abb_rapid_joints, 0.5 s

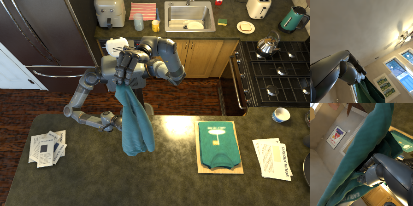R joints 34 48 -38 121 -58 -8 -63, 525 13 491, 33 43 84, 50 67 -54, 0, tips 16 41 124, 24 49 125, 6 47 125, -13 42 57. L joints 119 47 -23 56 -117 50 -168, 539 43 973, 84 -48 -25, -22 13 -97, 0, tips 12 -40 122, 24 -47 124, 6 -58 125, -13 -48 119. Torso joints 770. Base. Camera 882 112 1459, -45 5 -89, 14 99 -1
T_ROB_R: MoveAbsJ [33.5,47.8,-37.8,120.6,-57.7,-7.8,-62.8], vmax, fine, tool0;
T_ROB_R: g_MoveTo 0.0;
T_ROB_R: Set_thumb [16.2,40.7,123.7];
T_ROB_R: Set_index [23.7,49.4,124.6];
T_ROB_R: Set_middle [5.6,46.6,124.5];
T_ROB_R: Set_ring [-13.5,42.1,56.9];
T_ROB_L: MoveAbsJ [118.9,47.5,-23.2,56.4,-117.1,49.6,-168.4], vmax, fine, tool0;
T_ROB_L: g_MoveTo 0.0;
T_ROB_L: Set_thumb [11.9,-40.3,122.4];
T_ROB_L: Set_index [23.5,-47.4,123.9];
T_ROB_L: Set_middle [5.6,-58.3,125.0];
T_ROB_L: Set_ring [-12.7,-48.5,118.6];
Set_torso [770.4];
Set_base [0.0,0.0,0.0];

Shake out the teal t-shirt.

T_ROB_R: MoveAbsJ [37.3,73.9,-41.0,135.3,-42.4,-19.1,-64.8], vmax, fine, tool0;
T_ROB_R: Set_thumb [23.3,80.3,100.8];
T_ROB_R: Set_index [21.8,28.4,114.3];
T_ROB_R: Set_middle [5.6,28.5,111.8];
T_ROB_R: Set_ring [-13.4,42.2,56.8];
T_ROB_L: MoveAbsJ [117.0,49.4,-23.7,60.7,-119.9,50.7,-160.6], vmax, fine, tool0;
T_ROB_L: Set_thumb [22.5,-77.2,101.7];
T_ROB_L: Set_index [21.8,-24.5,111.0];
T_ROB_L: Set_middle [5.6,-45.9,118.8];
T_ROB_L: Set_ring [-13.0,-48.0,118.4];
